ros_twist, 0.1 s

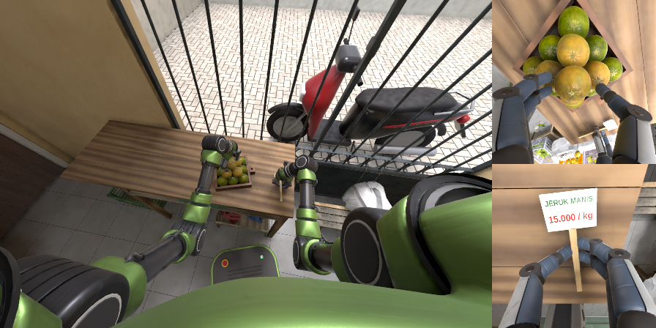R 457 -257 16, 0 0 -100, -23 -97 0, 5, tips 0 -10 145, 12 12 146, -12 12 146. L 573 -3 116, 0 0 -100, 64 -77 0, 66, tips 0 42 145, 12 -41 146, -12 -41 146. Base. Camera 102 -11 845, 53 -8 -84, -15 -99 0

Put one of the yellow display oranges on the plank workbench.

right_twist: {linear: {x: 0.006, y: 0.000, z: -0.006}, angular: {x: -0.08, y: 0.01, z: -0.02}}
right_gripper: {position: 0.000}
right_thumb: {thumb_x: 0.000, thumb_y: 0.000, thumb_z: 0.000}
right_index: {index_x: 0.000, index_y: 0.000, index_z: 0.000}
right_middle: {middle_x: 0.000, middle_y: 0.000, middle_z: 0.000}
left_twist: {linear: {x: 0.000, y: 0.000, z: 0.000}, angular: {x: 0.00, y: 0.00, z: 0.00}}
left_gripper: {position: 0.066}
left_thumb: {thumb_x: 0.000, thumb_y: 0.000, thumb_z: 0.000}
left_index: {index_x: 0.000, index_y: 0.000, index_z: 0.000}
left_middle: {middle_x: 0.000, middle_y: 0.000, middle_z: 0.000}
cmd_vel: {linear: {x: 0.000, y: 0.000}, angular: {z: 0.00}}
